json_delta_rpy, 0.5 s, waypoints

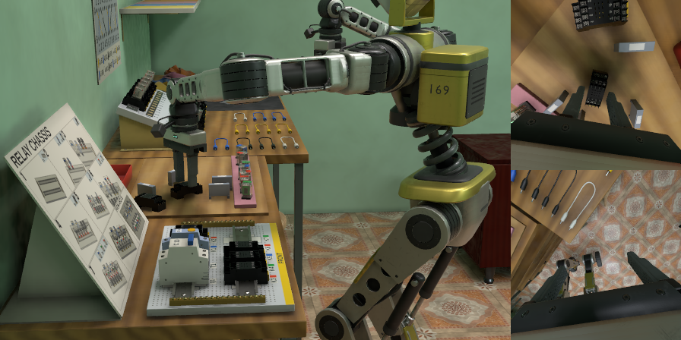R 384 -242 204, 0 0 -100, 0 -100 0, 110. L 428 375 47, 0 0 -100, 96 -27 0, 41. Base. Camera -574 1546 515, 54 -79 -28, -83 -56 -1

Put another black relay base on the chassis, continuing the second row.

{"left": {"position": {"x": -1.7, "y": 1.0, "z": -13.5}}}
